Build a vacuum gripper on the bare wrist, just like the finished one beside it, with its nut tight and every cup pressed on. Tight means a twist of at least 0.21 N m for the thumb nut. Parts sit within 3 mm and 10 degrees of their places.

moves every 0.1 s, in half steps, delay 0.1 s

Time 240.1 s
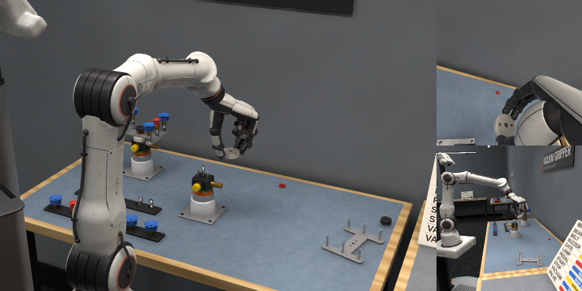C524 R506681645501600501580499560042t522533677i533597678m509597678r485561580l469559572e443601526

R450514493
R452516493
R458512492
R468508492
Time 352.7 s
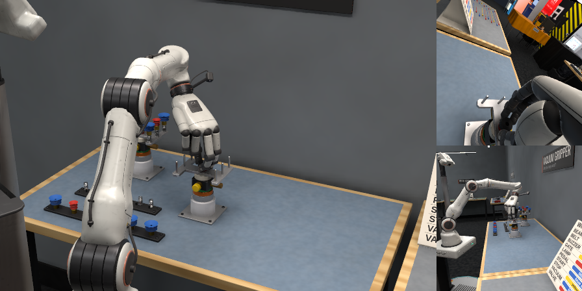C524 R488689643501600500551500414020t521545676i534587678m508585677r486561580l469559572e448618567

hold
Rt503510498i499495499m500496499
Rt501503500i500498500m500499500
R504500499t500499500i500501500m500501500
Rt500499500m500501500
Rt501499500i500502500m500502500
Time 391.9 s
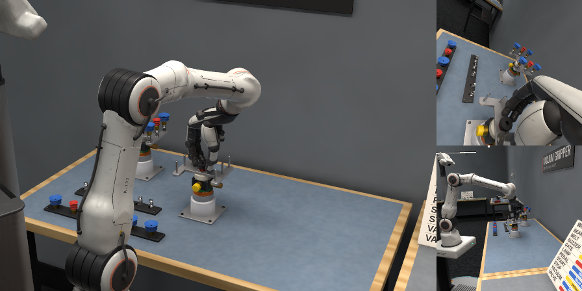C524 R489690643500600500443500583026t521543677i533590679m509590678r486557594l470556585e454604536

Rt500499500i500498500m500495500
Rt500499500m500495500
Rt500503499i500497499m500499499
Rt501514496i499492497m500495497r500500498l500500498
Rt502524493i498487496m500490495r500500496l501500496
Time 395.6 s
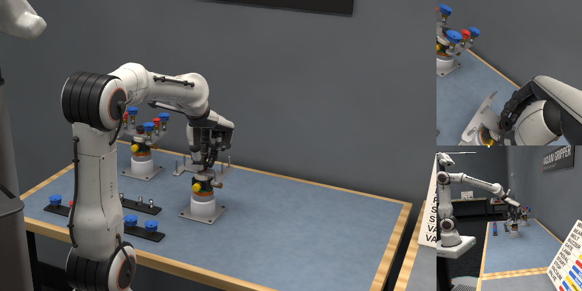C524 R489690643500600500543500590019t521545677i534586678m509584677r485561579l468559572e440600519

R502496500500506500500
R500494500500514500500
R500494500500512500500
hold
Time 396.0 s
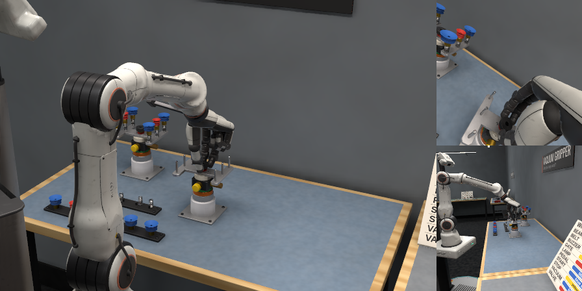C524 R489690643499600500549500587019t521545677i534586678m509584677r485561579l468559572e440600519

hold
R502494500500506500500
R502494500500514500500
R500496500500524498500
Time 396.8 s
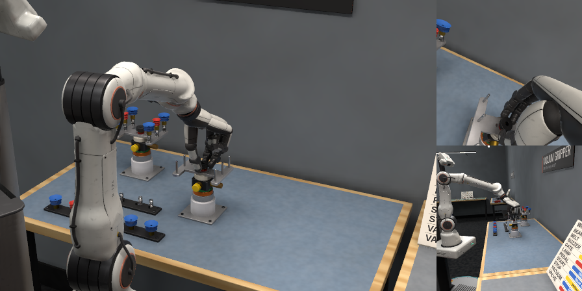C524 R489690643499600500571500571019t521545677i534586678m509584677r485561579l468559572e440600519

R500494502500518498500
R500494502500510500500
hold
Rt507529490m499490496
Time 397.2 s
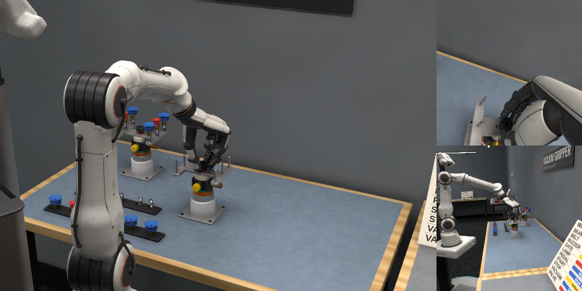C524 R489690643499600501579500562019t520545677i534586678m509584677r485561579l468559572e440600521

hold
hold
R500494500500506498500
R500494500500516498500
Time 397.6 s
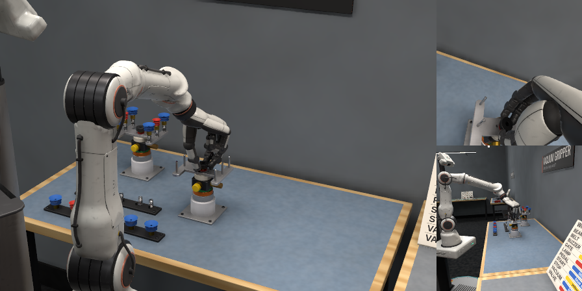C524 R488690643500600500579500561019t521545677i534586678m508584677r485561579l468559572e440600521

R500494500500524500500
R500494500500530500500
R502494502500534500500
R502494502500534500500
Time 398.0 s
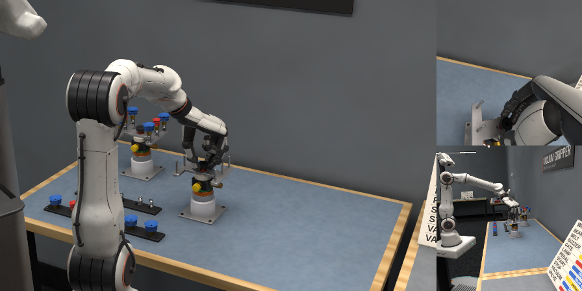C524 R488690643500600501591500542019t521545677i534586678m508584677r485561579l468559572e441600525

R502496502498526500500
R502496502498518500500
R502496502500510498500
hold
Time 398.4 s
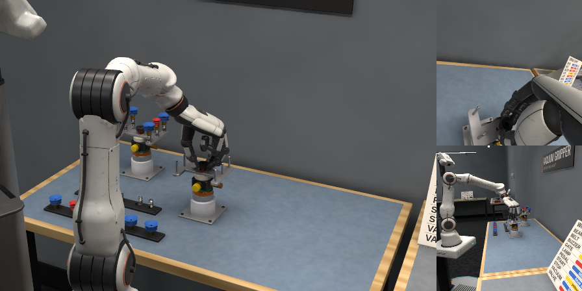C524 R488690643500600501596500528019t521545677i534586678m508584677r485561579l468559572e441601529

hold
R504494499500508500500
R504494499500516500500
R504494501498524500500
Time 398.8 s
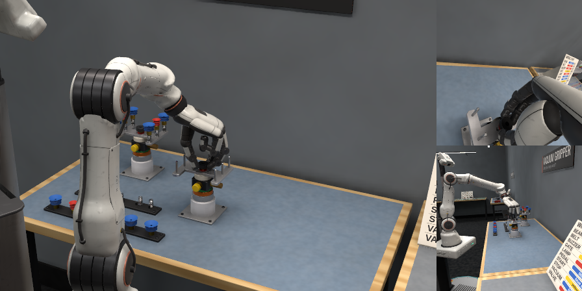C524 R488690643500600501597500523019t521545677i534586678m508584677r485561579l468559572e441601531

R504496501498530500500
R502496502500532500500
R502496500500532500500
R504494499500528500500
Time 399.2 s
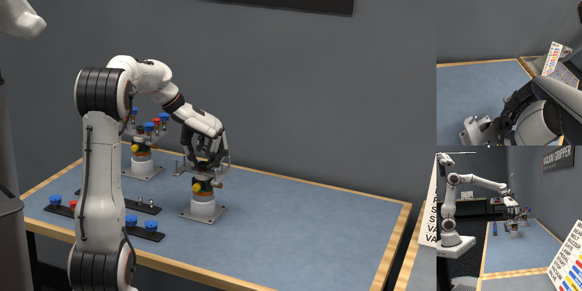C524 R488690643500600501600500500019t521545677i534586678m508584677r485561579l468559572e441603537

R502494502500520500500
hold
hold
R504494499
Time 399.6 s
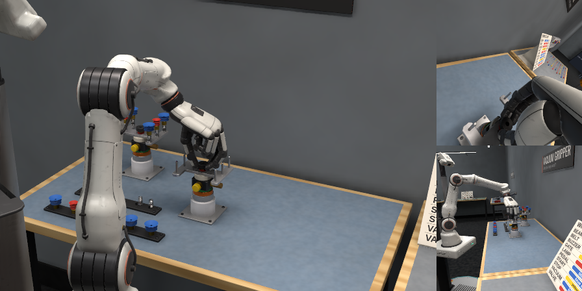C524 R488690643500600501600500491019t521545677i534586678m508584677r485561579l468559572e442604540

R504494499500502500500
hold
hold
R504494501500506500500
R504494501500514500500
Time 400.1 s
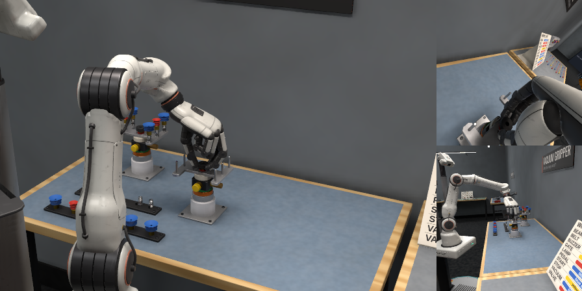C524 R488690643500600501599500489019t521545677i534586678m508584677r485561579l468559572e442604541

R504494501500524500500
R504494501500530500500
R504494501500534500500
R504496501500532500500
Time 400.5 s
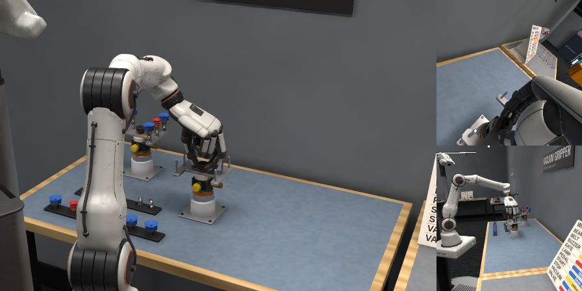C524 R488690643500600501596500471019t521545677i534586678m508584678r485561579l468559572e442606547

R504496501498526500500
R504494501498520500500
hold
hold
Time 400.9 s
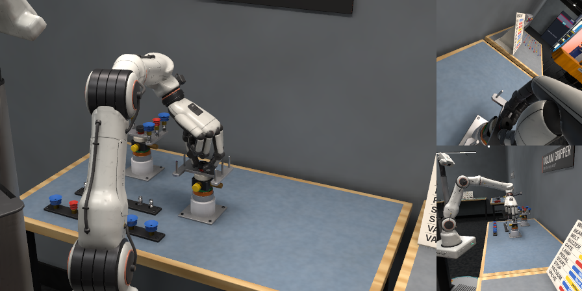C524 R488690643500600500589500454019t521545676i534586678m508585678r485561579l468559572e443608553

hold
R504494501500508500500
R504494501502516500500
R504494499502524500500
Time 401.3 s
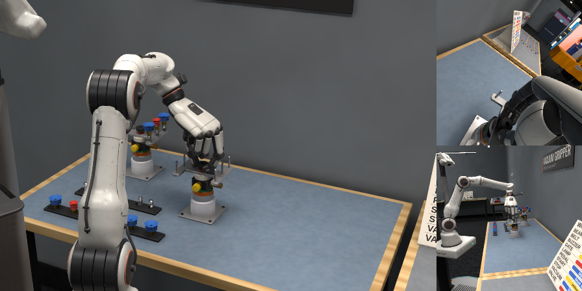C524 R488690643500600500587500450019t521545676i534586678m508585678r485561579l468559572e444609554

R506494499500530500500
R506494499500534500500
R506494499500534500500
R506494499500526500500
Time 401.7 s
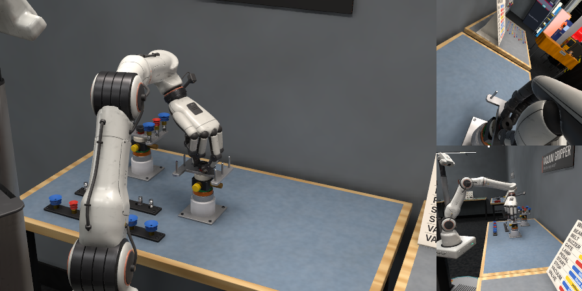C524 R488690643501600500574500432019t521545676i534586678m508585678r485561579l468559572e445613561

R506494499500520502500
hold
R504494499500504500500
hold
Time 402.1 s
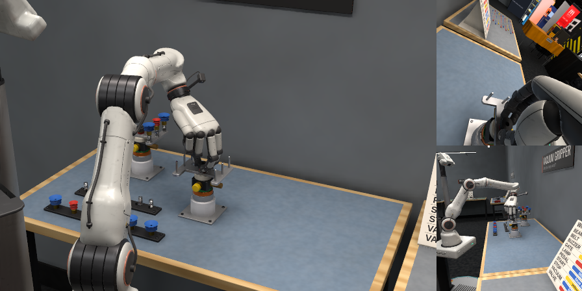C524 R488690643500600500565500424019t521545676i534586678m508585678r485561579l468559572e446615563

hold
R506494499500508500500
R506494499500516500500
R506494499500526500500
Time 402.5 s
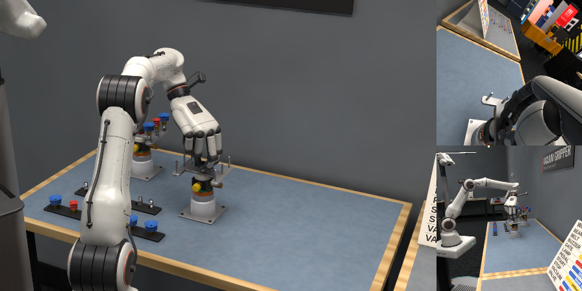C524 R488690643500600500562500421019t521545676i534586678m508585678r485561579l468559572e447616565

R506494499502532500500
R506494499500530500500t506530489m500491496
R506494499500520500500
R506494499500512500500
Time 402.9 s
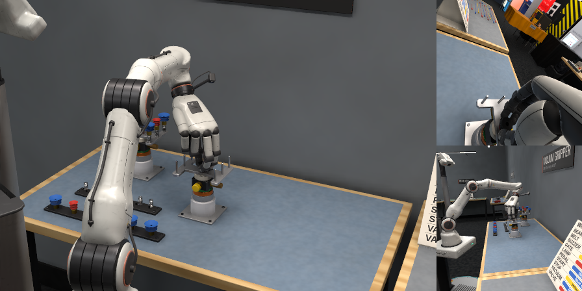C524 R488690643500600500544500410019t520545676i534586678m508585678r485561579l468559572e449620570

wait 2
Rt506522493i498489496m500492497
Rt502508498i499496499m500497499
Rt500499500i500501500m500501500
Rt500499500i500501500m500501500
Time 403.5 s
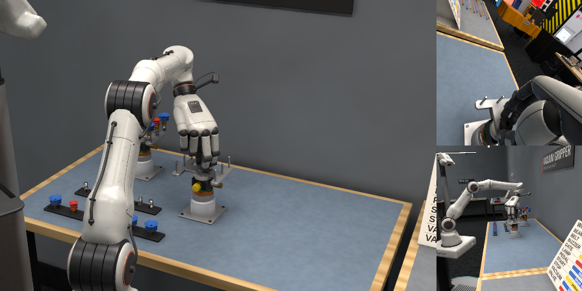C524 R488690643500600500541499409020t519544676i534587678m508586678r485561579l468559572e449620570

Rt501499500i500502500m500502500
Rt501499500i500503500m500502500
Rt501496499i500506500m500506499r500499502l500499502
Rt502495500m501507499
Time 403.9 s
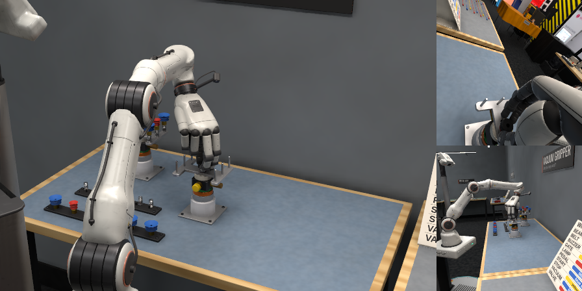C524 R489690643501600500541500409026t519542677i534589678m508589678r485561579l468559572e450620570

Ri500504500m501505500r500497508l501497507
Rt501499500m501501500r500498505l501499504
R498498498500498500500t500501500r501496506l502498507
R499490496500488500500t500501500r501498505l501499506
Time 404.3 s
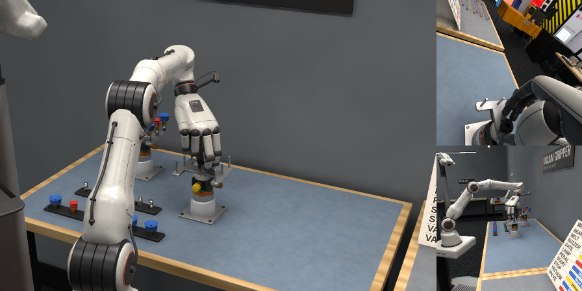C524 R489690643500600500541500409035t521538676i534594678m509595678r485558586l469557578e450620570

R499482496500474502500
R499484496502450502500r500500503
R499492496502426500500r500501502l501500501
R497496496502414498500r499501502
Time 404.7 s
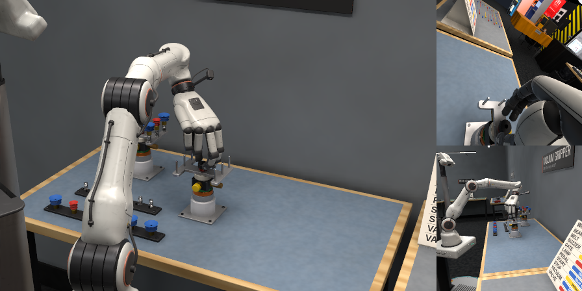C524 R489688643499600500559500420035t521538676i534594678m509594678r486556591l469556584e447616565

R497494496502408498500
R498496498502404500500r500501501
R497496496502404500500
R500496498502404500500
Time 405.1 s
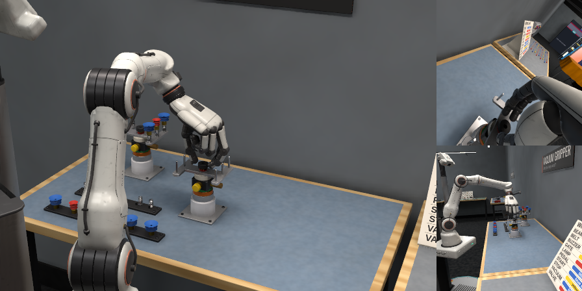C524 R489688643499600499599500485034t521538676i534594678m509593677r486557593l470556584e442604540

R500496498504404501500
R499496496504410501500
R501496496506424499500
R502496498504436499500
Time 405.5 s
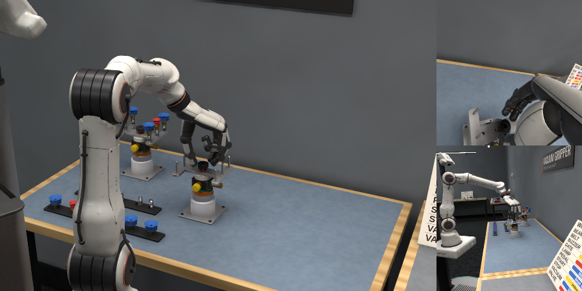C524 R488688643499600498589502545034t521538676i534594678m509594677r486557594l470556584e441601526

R501496496504440501500
R501496496504448501500
R504496497504454501500
R504498497502456502500
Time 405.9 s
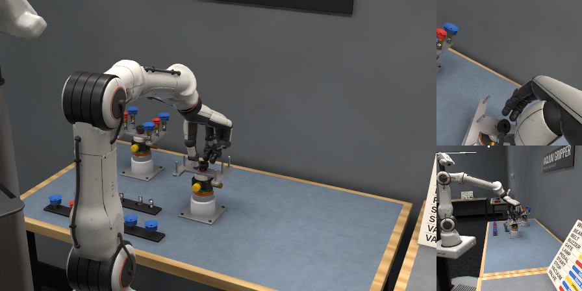C524 R488688643500600499556501583034t521538676i534594678m509594677r486557594l470556584e440600519

R504498497502456502500
R502498498502456502500
R502498498502456502500
R502498498500454502500
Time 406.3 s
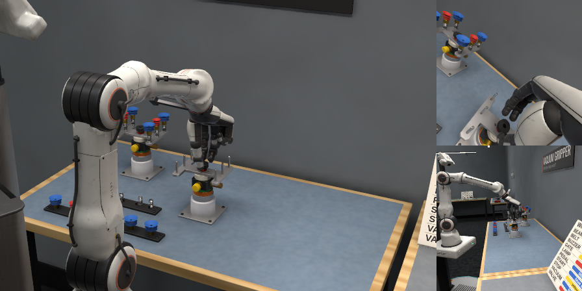C524 R489688643501600499526500597034t521538676i534594678m509594677r486557594l470556584e441600520

R502498500500454502500
R500498500502454502500
R500498498500448502500
R502498498500440502500
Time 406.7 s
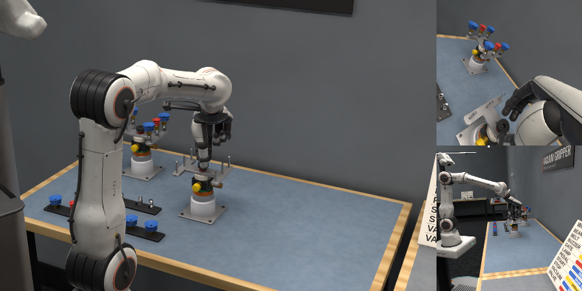C524 R489687643501600500490500600034t521538676i534594678m509594677r486557594l470556584e445601526

R502500500501438504500
R502506498499446504500
R502512498498458502500
R502510498498476502500
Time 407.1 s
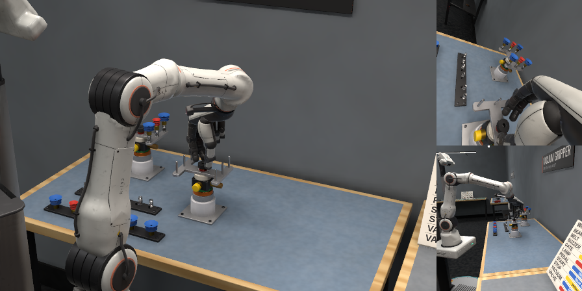C524 R489688643501600500450500586034t521538676i534594678m509594677r486557594l470556584e452603535

hold
R499498496500498502500
hold
hold
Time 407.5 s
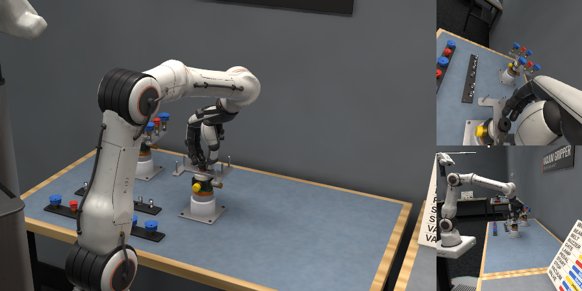C524 R489689643500600500443500582034t521538676i534594678m509594677r486557594l470556584e454604536

Rt500501500i500498500m500499500
R500500498t500505500i500495500m500496500
Ri500495500
R500500498t500504500i500494500m500496500
Rt500499500i500494500m500496500
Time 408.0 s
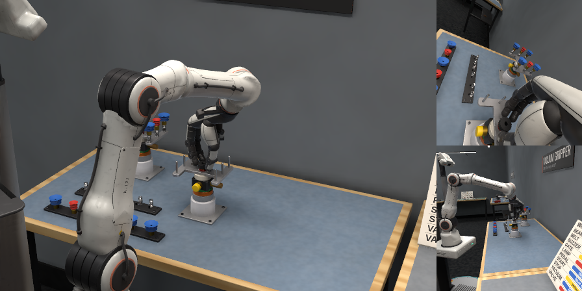C524 R489690643500600500443500582026t521542677i534590678m509590677r486557594l470556584e454604536

Ri500499500m500496501
Rm500496500
Rm500495500
Rm500494500
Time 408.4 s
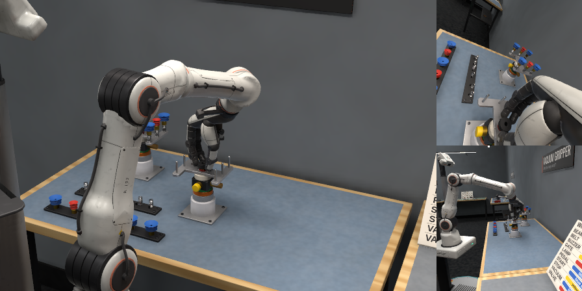C524 R489690643500600500443500583025t521541677i534589678m509585678r486557594l470556584e454604536

Rt501508499i499495499m500497499r500500499
Rt502517496i499491497m499493496r500500496l500500497
Rt502526492i498487496m499489494l500500496
Rt502522493i498488496m499490495r500500496l501501496
Rt502518495i498490497m500492496r500500496l501501496
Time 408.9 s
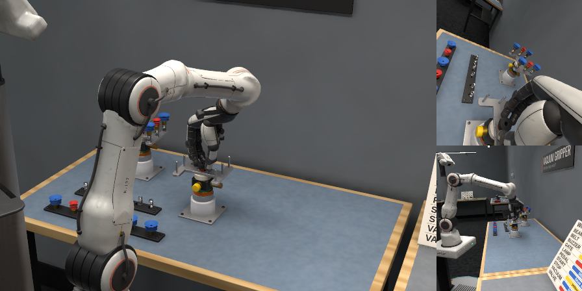C524 R489690643500600500443500582020t521544676i534587678m508584678r486557590l470556581e454604536

Rr500500496
Rr499501496l500500497
R500498498500508500500r499501496l500501497
R500498498500516500500
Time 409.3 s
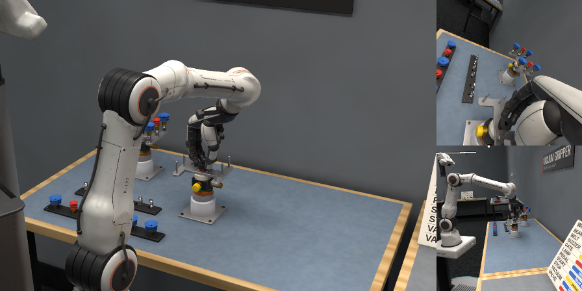C524 R489690643500600500444500583020t521544676i534587678m509584677r486558585l470557577e453604536

R500498498500528500500r500501496l500501497
R500498498500538500500
R500498498500542498500t502520494i498489497r500502497l500501498
R500496498502542498500t503523493i498488496m499491496
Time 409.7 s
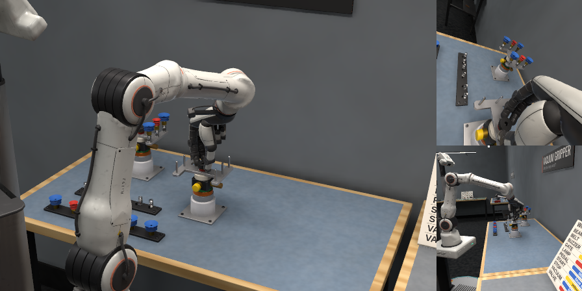C524 R489690643499600499465501594020t521544676i534587678m509584677r486559581l470558573e449602530

R500496498502542498500t503525491i498487495m499489495r499502499l500501499
R500498498502542500500t503527491i498486495
R500496498502536498500
R500496498502526498500r500501499
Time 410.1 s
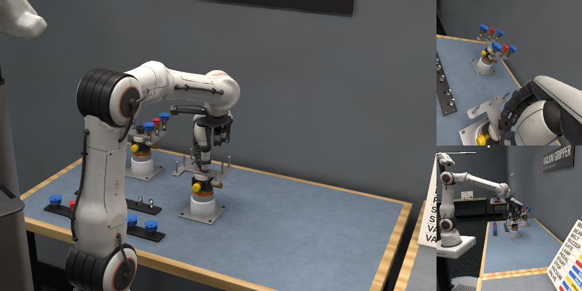C524 R489690643499600500496500600019t520544676i534586678m508583677r485561580l469559572e444601524

R500496498502514498500
hold
Rt504522494i498489497m500492497
R500496500500500500500t504518494i498491497m500494497
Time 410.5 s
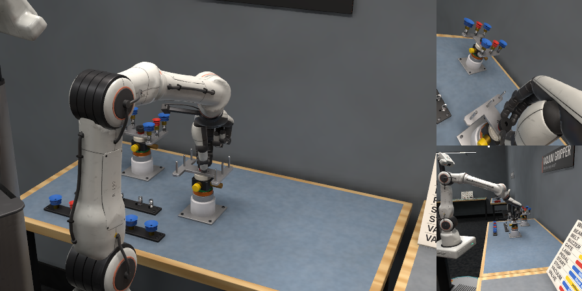C524 R489690643500600500505500600019t520544676i534586678m508583677r486561579l469559572e443600523

Rt504521494i498489497m500492497
R500498498t505526492i497487496m500490496
R500496498500506500500t505528491
R500496498500516500500t505527491i497486495
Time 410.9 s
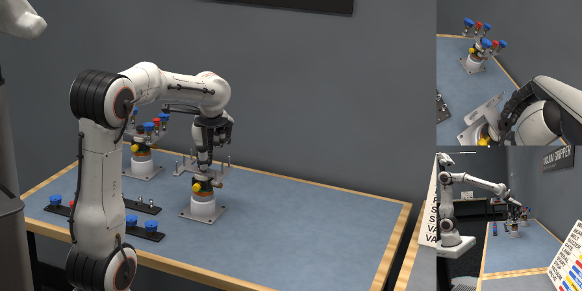C524 R489690643500600500505500600019t520544676i534586678m509583678r486561579l469559572e443600523

R500496498500528500500
R500496498500538500500
R500498498500542498500
R500498498500544498500
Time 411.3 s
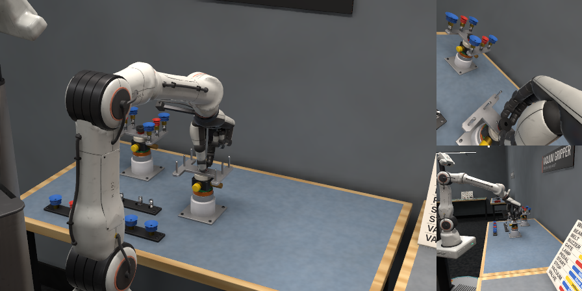C524 R489690643499600500528500596019t520544676i533586678m509583678r486561579l469559572e441600519

R498496498500542498500
R498496498500542498500
R500496498500536498500
R500496500500526498500
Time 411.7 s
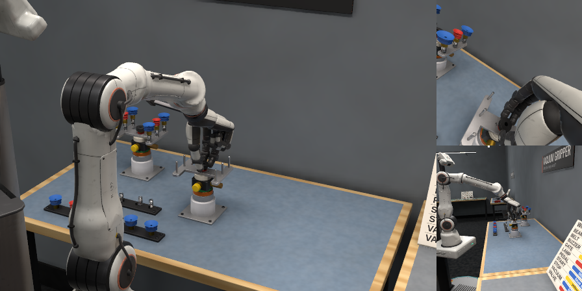C524 R489690643499600500554500584019t520544676i533586678m509583678r486561579l469559572e440600518

R500496500500514500500
hold
hold
R500496500500508498500
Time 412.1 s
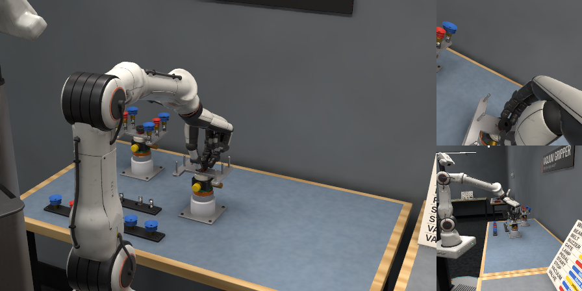C524 R489690643499600501564500577019t520544676i533586678m509583678r486561579l469559572e440600519

R500496500500520498500
R500496500500532500500
R500496500500538500500
R500496500498542500500t506527491
